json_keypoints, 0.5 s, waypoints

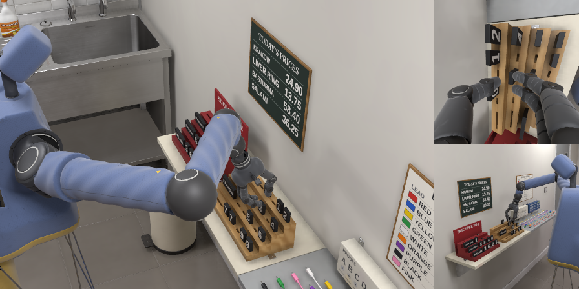R 729 -392 158, 42 -3 -91, -90 8 -42, 22, tips 0 -23 177, 15 21 178, -15 22 179. Base. Camera -110 -1680 1449, 38 72 -58, 89 -46 1
{"arm": {"points": [678.6, -387.8, 266.6, 748.0, -393.3, 166.6, 709.7, -390.1, 148.8], "thumb": [0.0, -23.2, 176.7], "index": [15.2, 21.4, 178.3], "middle": [-15.2, 22.0, 178.5]}, "base": [0.0, 0.0, 0.000]}

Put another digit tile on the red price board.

{"arm": {"points": [678.2, -388.8, 230.8, 747.4, -394.3, 130.7, 709.4, -391.1, 113.1], "thumb": [0.0, -23.4, 176.8], "index": [15.2, 21.3, 178.3], "middle": [-15.2, 21.8, 178.6]}, "base": [0.1, 0.0, 0.001]}
